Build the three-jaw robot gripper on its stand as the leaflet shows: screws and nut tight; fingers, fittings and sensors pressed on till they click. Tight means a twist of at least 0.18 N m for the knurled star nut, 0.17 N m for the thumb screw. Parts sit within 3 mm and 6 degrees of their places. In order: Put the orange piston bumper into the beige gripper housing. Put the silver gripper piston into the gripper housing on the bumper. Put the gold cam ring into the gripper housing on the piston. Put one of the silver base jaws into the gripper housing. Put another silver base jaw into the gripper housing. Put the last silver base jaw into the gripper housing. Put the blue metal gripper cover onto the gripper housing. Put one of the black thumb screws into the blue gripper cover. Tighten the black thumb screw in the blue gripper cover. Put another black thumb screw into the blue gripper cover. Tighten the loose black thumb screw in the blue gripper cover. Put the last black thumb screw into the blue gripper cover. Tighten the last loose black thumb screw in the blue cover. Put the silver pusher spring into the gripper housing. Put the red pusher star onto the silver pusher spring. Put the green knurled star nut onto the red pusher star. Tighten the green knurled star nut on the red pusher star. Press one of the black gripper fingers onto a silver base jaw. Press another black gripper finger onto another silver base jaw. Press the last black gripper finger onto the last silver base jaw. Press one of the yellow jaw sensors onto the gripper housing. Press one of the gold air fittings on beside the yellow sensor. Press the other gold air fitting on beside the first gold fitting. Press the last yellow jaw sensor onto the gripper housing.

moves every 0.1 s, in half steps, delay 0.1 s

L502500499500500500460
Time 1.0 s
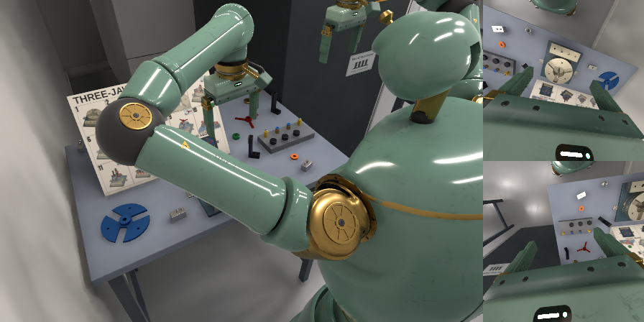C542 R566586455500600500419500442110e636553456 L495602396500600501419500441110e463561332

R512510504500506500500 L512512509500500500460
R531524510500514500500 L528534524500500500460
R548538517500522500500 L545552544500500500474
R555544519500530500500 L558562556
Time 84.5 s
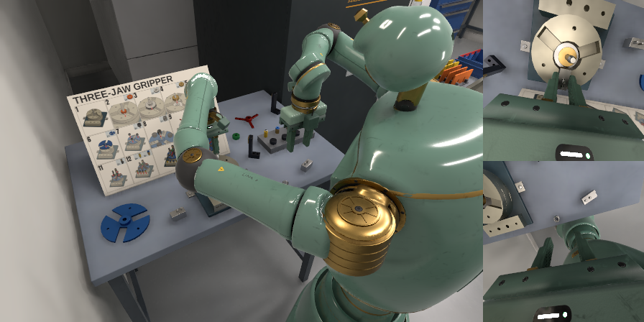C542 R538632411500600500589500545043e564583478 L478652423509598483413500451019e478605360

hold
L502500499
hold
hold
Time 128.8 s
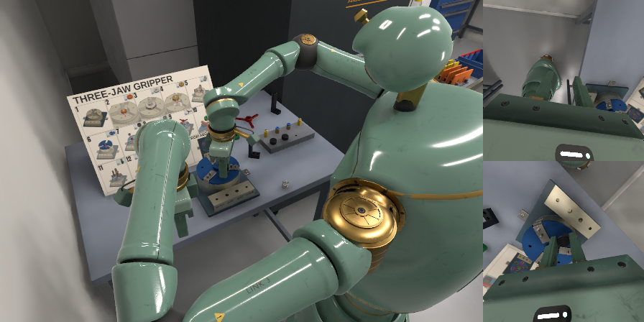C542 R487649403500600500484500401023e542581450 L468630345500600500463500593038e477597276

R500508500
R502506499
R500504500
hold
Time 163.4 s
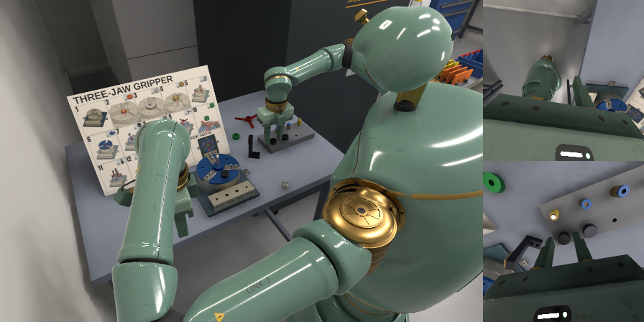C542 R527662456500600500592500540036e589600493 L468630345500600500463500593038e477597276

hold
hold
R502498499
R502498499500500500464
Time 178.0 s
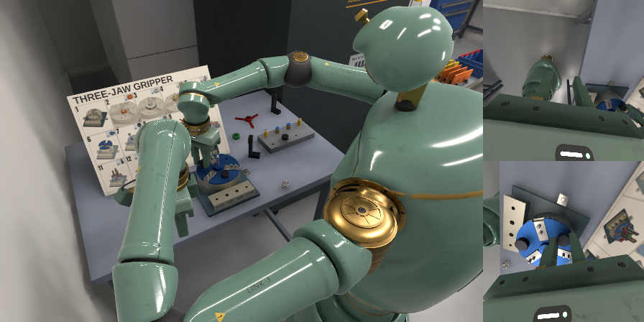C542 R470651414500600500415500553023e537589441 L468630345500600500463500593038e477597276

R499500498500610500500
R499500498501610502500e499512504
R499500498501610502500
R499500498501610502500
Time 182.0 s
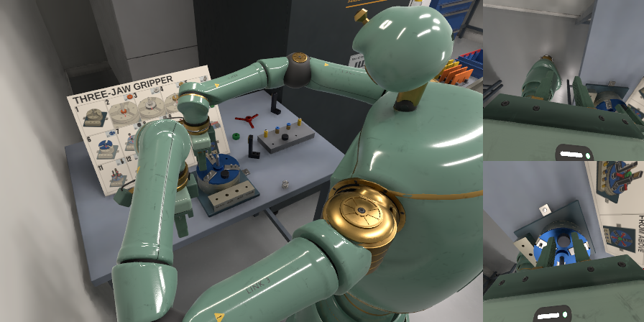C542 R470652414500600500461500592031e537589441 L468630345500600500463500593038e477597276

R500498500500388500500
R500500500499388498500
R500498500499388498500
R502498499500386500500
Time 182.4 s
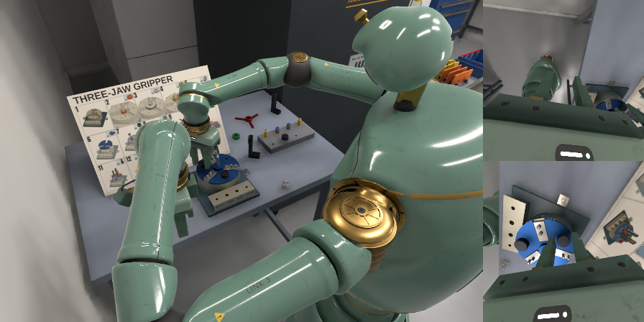C542 R470652414500600500406500533031e537589441 L468630345500600500463500593038e477597276

R503500501500386500500
R503500501500388500500
R500498500500388500500
R500498500500388500500
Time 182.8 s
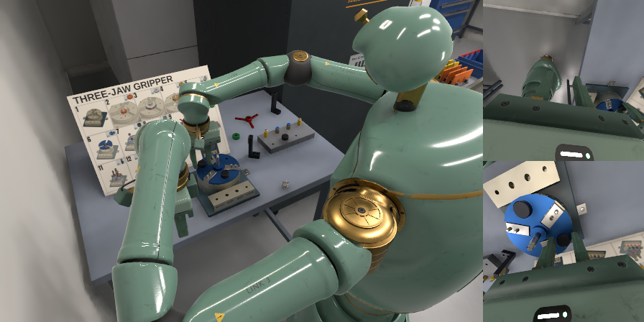C542 R470652414500600500412500452031e537588441 L468630345500600500463500593038e477597276

R502498499499394498500
R502498499500434500500
R500500500500476500500
hold
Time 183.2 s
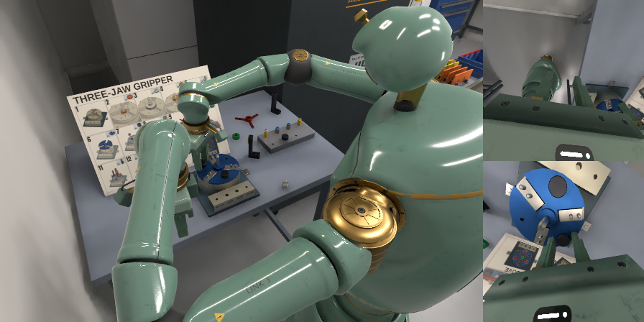C542 R470651414500600500463500407031e537587440 L468630345500600500463500593038e477597276

R502500499
R502498499500500500469
hold
hold
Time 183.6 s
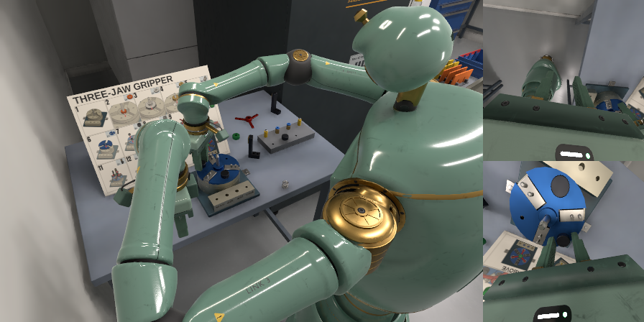C542 R470652414500600500465500406029e537587440 L468630345500600500463500593038e477597276

hold
R502498499500508500500
R502498499500546500500
R502498499500588500500
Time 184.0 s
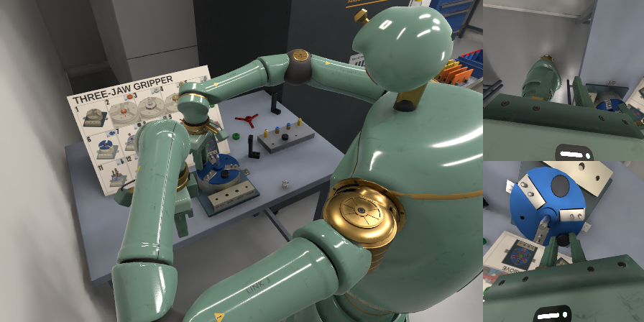C542 R470652414500600500463500407023e537587440 L468630345500600500463500593038e477597276

R502498499500610500500
R502498499500612500500
R502498499500612500500
R501498497500614500500
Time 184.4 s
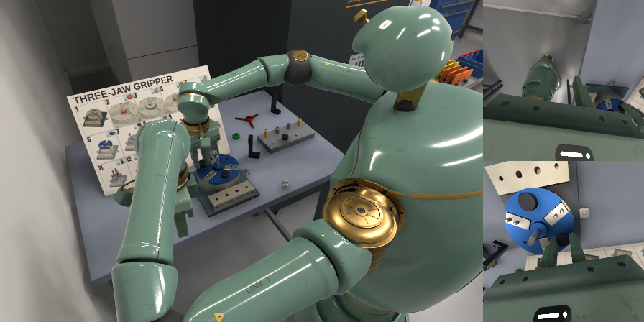C542 R470652414500600500411500455023e537588440 L468630345500600500463500593038e477597276

R501498497500614500500e499510503
R499498498500612500500
R499498498500612500500
R499498498500612500500
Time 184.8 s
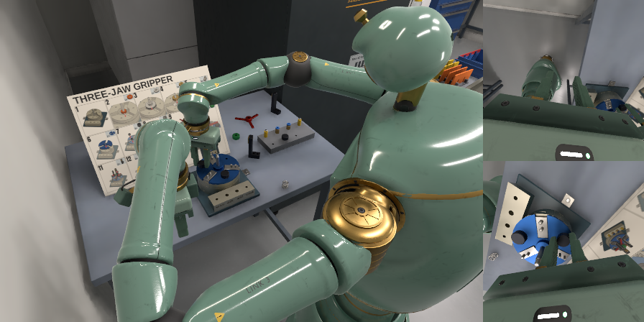C542 R470652414500600500407500536023e537589441 L468630345500600500463500593038e477597276

R499498498500612500500
R499498498502612499500
R499498498502614499500
R499498498501614502500
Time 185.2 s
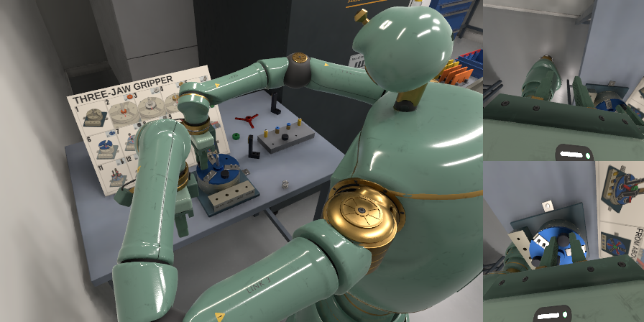C542 R470652414500600500464500593023e537590441 L468630345500600500463500593038e477597276

R499498498501612502500
R499498498501612502500
R499498498501612502500e499514503
R500498500501612502500
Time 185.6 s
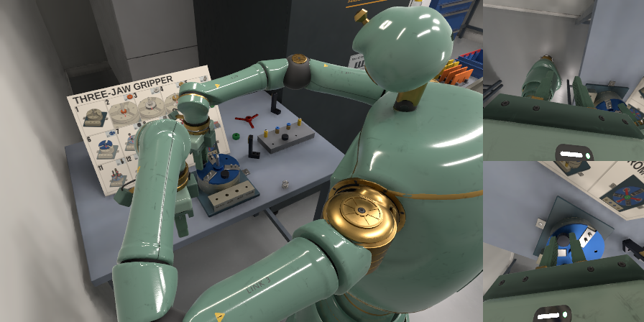C542 R470652414500600500545500589023e537591441 L468630345500600500463500593038e477597276

R500498500500612500500
R500498500500612500500
R499498498500612500500
R500498500500614500500
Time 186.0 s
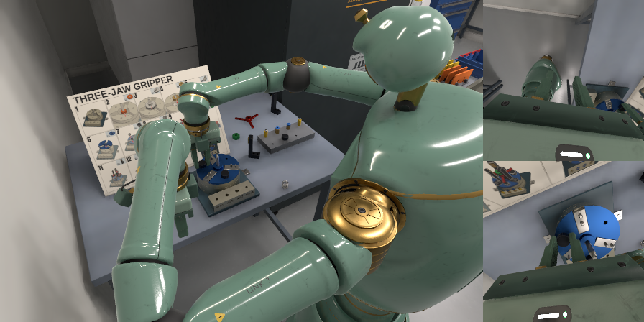C542 R470652414500600500596500527023e537594442 L468630345500600500463500593038e477597276

R500498500500614500500
R500498500500612500500
R500498500500612500500
R500498500500614500500
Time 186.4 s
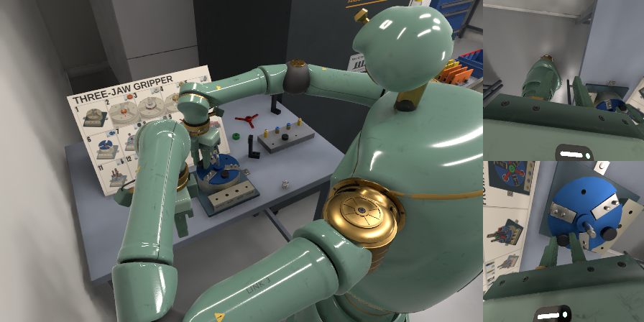C542 R470652414500600500585500447023e537596442 L468630345500600500463500593038e477597276

R500498500500614500500
R499496498500606500500
R499496498500566500500
R499496498500524500500
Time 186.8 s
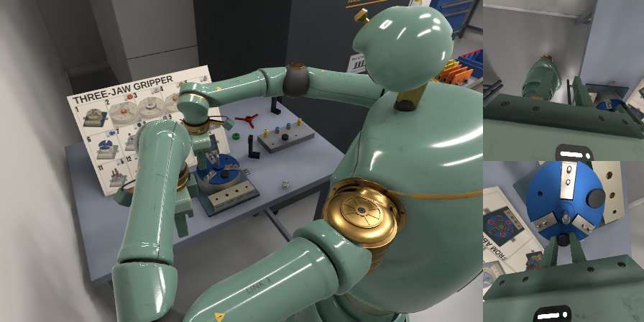C542 R470652414500600500519500402023e537598442 L468630345500600500463500593038e477597276

hold
hold
R500496500500452500514
R500498500500406500508
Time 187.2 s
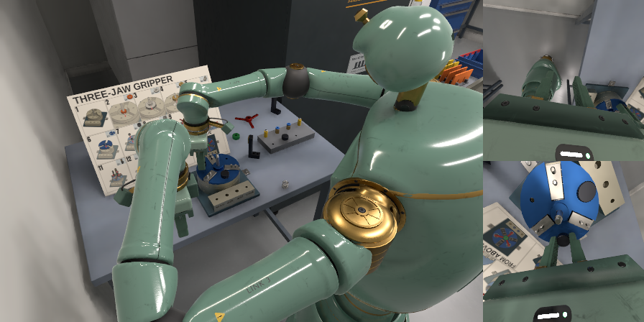C542 R470652414500600500508500400023e537598442 L468630345500600500463500593038e477597276

R502500499500388500500e501496502
R502498499500386500500
R502498499500388500500
R502498499500388500500
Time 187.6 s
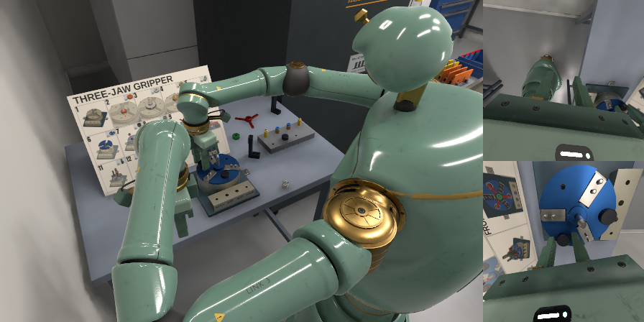C542 R470652414500600500574500433031e537596442 L468630345500600500463500593038e477597276

R502500499500386500500
R500500500500386500500
R502500499500388500500
R502498499500388500500
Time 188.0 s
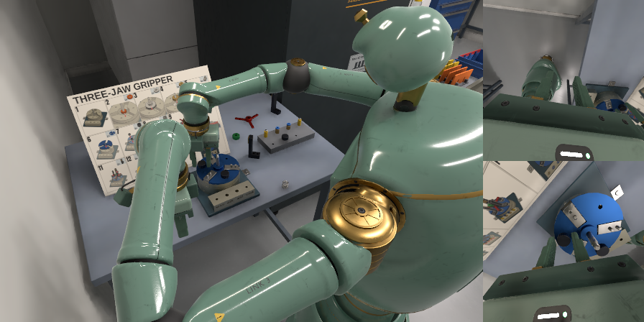C542 R470652414500600500599500510031e537594442 L468630345500600500463500593038e477597276

R500498500500388500500
R500498500500388500500
R502498499500386500500
R502498499500386500500
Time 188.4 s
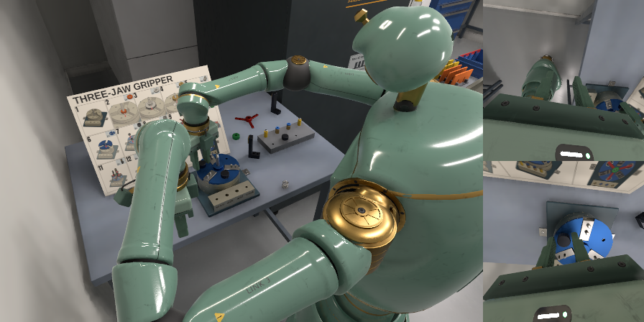C542 R470652414500600500560500580031e537592441 L468630345500600500463500593038e477597276

R500498500500388500500
R500500500500388500500
R502500499500388500500
R502498499500388500500
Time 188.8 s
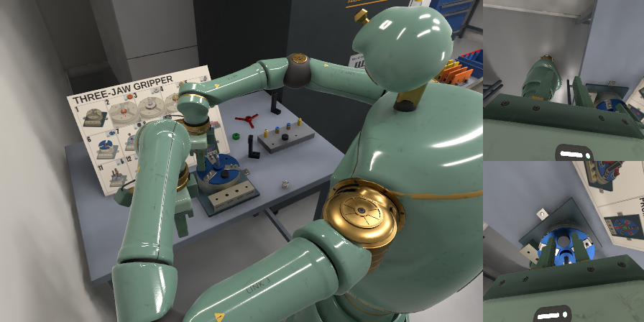C542 R470652414500600500481500598031e537590441 L468630345500600500463500593038e477597276

R502498499499388498500
R500498500500388500500
R500500500500388500500
R503500501500388500500
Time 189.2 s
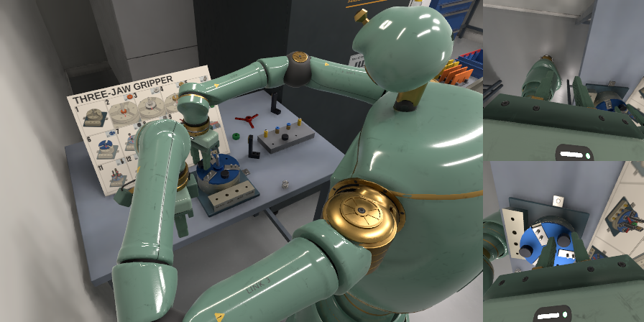C542 R470652414500600500414500552031e537589440 L468630345500600500463500593038e477597276

R502498499499388498500
R501498502499388498500
R500498500500388500500
R502498499500388500500
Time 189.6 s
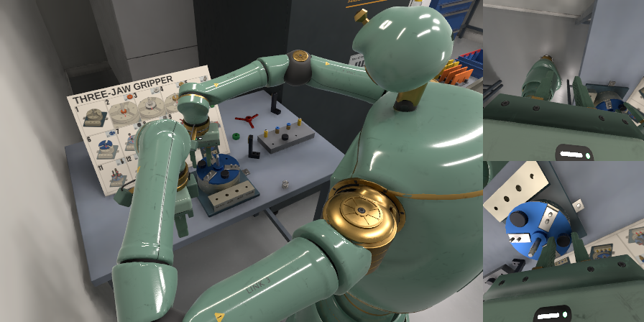C542 R470652414500600500404500471031e537588440 L468630345500600500463500593038e477597276

R502498499500386500500
R502500499499394498500
R500500500499434498500
R500498500500476500500
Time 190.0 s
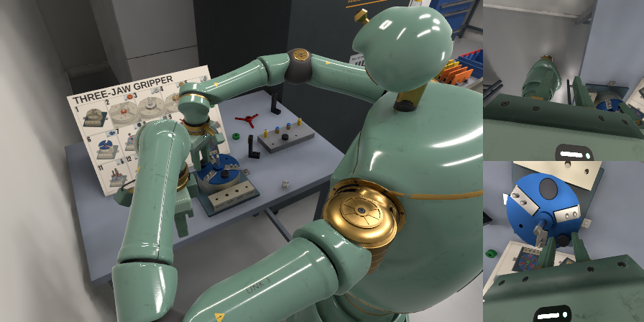C542 R470652414500600500455500411031e537587440 L468630345500600500463500593038e477597276

hold
hold
R502500499500500500469
hold
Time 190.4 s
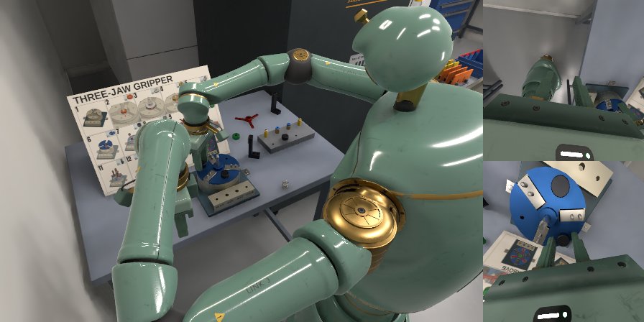C542 R470652414500600500465500406031e537587440 L468630345500600500463500593038e477597276

hold
hold
R502500499500508500500
R502500499500546500500
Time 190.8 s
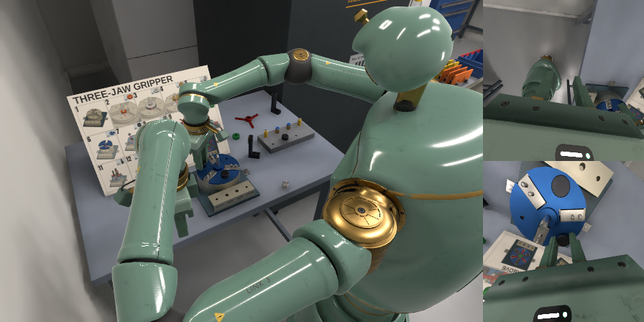C542 R470652414500600500465500406023e537587440 L468630345500600500463500593038e477597276

R502500499500588500500e499510504
R502500499500608500500
R502500499500612500500
R500500500500612500500
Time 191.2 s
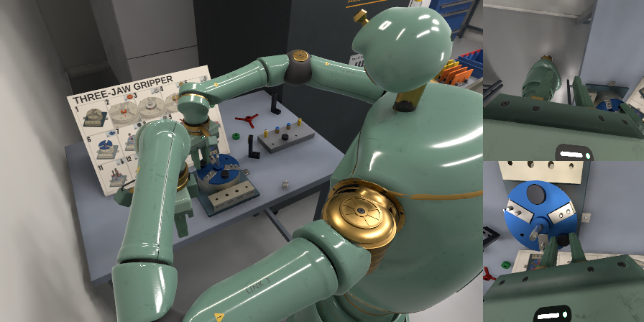C542 R470652414500600500422500437023e537588440 L468630345500600500463500593038e477597276

R500500500500612500500
R500500500501612502500
R500500500501614502500
R500500500500612500500
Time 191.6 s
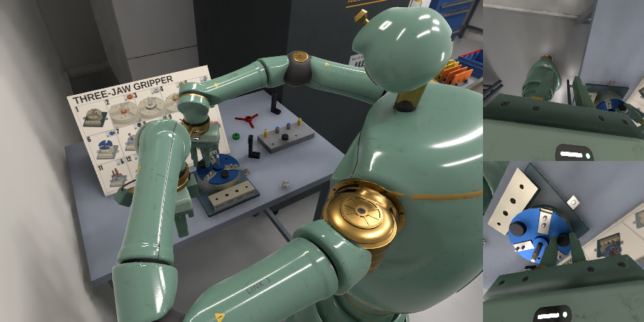C542 R470652414500600500401500515023e537589441 L468630345500600500463500593038e477597276

R499498498500612500500
R499498498501612502500
R499498498501612502500
R500498500501612502500e499512504
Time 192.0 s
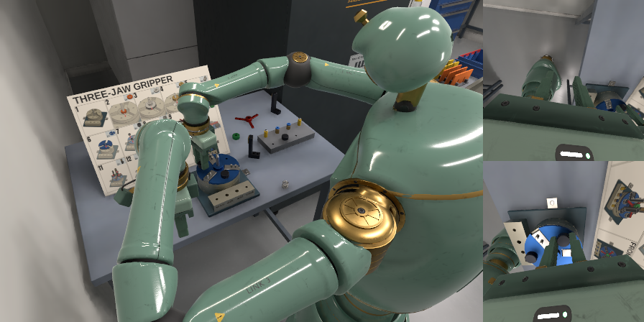C542 R470652414500600500445500583023e537589441 L468630345500600500463500593038e477597276

R500498500501612502500
R500498500501612502500
R499498498500612500500
R499498498500612500500
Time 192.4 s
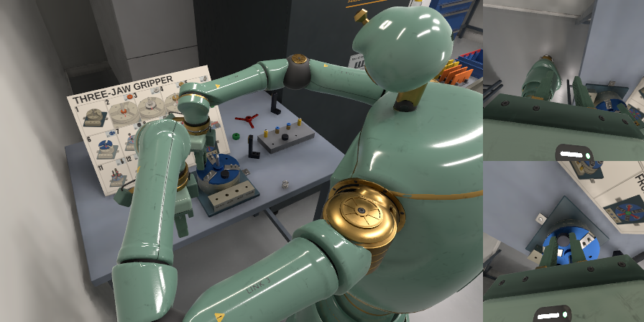C542 R470652414500600500524500597023e537591442 L468630345500600500463500593038e477597276

R499498498501612502500
R500498500501612502500
R500498500500612500500
R500498500500612500500
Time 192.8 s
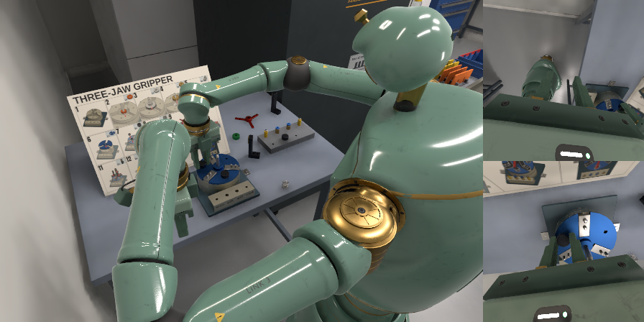C542 R470652414500600500588500548023e537593442 L468630345500600500463500593038e477597276

R499498498500614500500
R499498498500614500500
R499498498500612500500
R500498500501610502500e501518504
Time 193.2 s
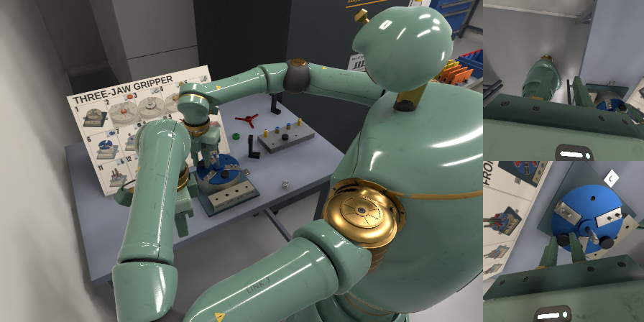C542 R470652414500600500594500467023e537594442 L468630345500600500463500593038e477597276

R500498500501612502500
R499498498500612500500
R499498498501604502500
R499498498499566503500
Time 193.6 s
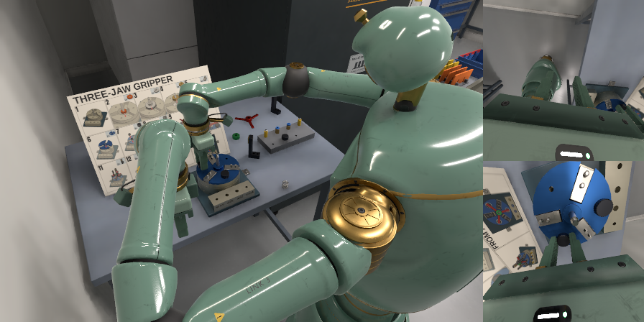C542 R470652414501600500539500408023e537598442 L468630345500600500463500593038e477597276

hold
R499498498500504500500
R499498498500500500500
hold
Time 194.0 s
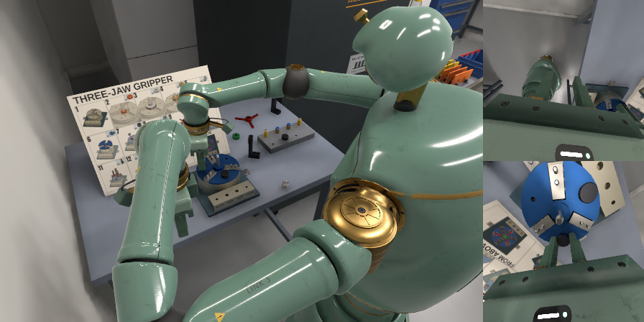C542 R470652414500600500511500401023e537599442 L468630345500600500463500593038e477597276

R499498498500492500514
R499498498500456500508
R500498500500418500500
R502500499500400500500
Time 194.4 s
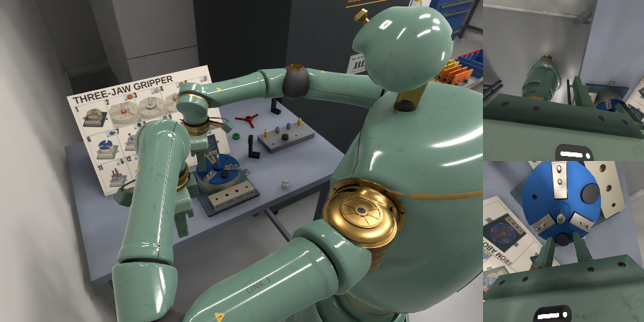C542 R470652414501600500523500403031e536598441 L468630345500600500463500593038e477597276

R502498499500396500500
R502498499500396500500
R502498499500396500500
R501500502500396500500
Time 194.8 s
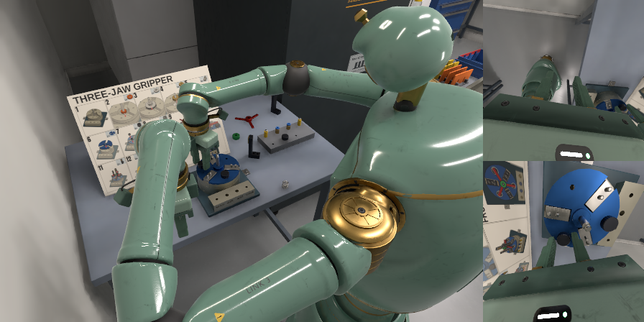C542 R470652414500600500584500445031e537595442 L468630345500600500463500593038e477597276

R501500502500396500500
R502500499500396500500
R502498499499398498500
R500498500500398500500
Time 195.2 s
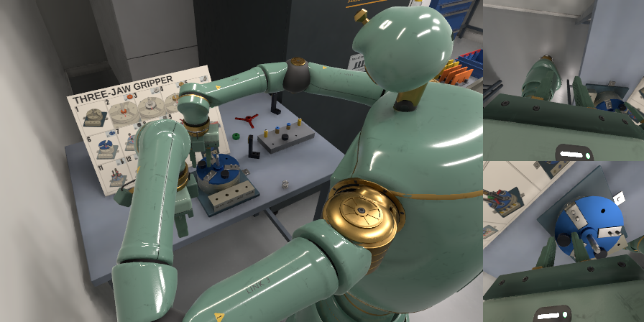C542 R470652414500600500598500519031e537593442 L468630345500600500463500593038e477597276

R500498500500396500500
R502498499500396500500
R502498499500396500500
R502500499500396500500
